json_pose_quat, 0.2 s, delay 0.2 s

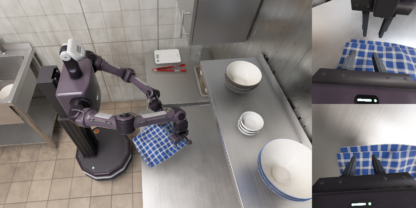R 632 -318 917, 1 -2 -100, -82 -57 1, 40. L 603 -234 916, 47 -67 -58, -82 -57 0, 43. Camera 463 -913 2172, 3 59 -81, 100 -8 -2
{"right": {"position": [0.632, -0.318, 0.917], "rotation": [0.008, 0.886, -0.463, 0.009], "gripper": 0.040}, "left": {"position": [0.603, -0.234, 0.916], "rotation": [0.211, 0.787, -0.412, 0.409], "gripper": 0.043}}

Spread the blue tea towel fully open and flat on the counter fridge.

{"right": {"position": [0.665, -0.283, 0.903], "rotation": [0.007, 0.888, -0.460, 0.017], "gripper": 0.043}, "left": {"position": [0.648, -0.234, 0.902], "rotation": [0.214, 0.787, -0.408, 0.410]}}
